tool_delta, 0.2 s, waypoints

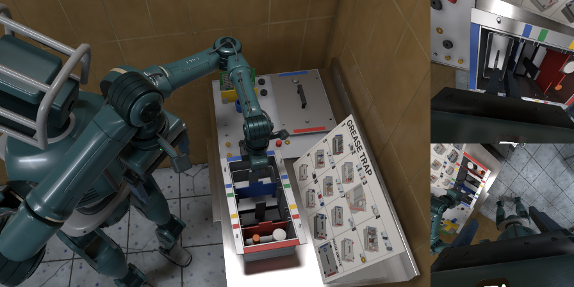R -138 581 335, 0 100 0, -58 0 -82, 110. L 56 970 560, 0 100 0, 14 0 -99, 14. Base. Camera 1144, -6 83 56, 100 7 0

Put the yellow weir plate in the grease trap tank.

R499499501500500500500 L504400500500500501505 B500500500
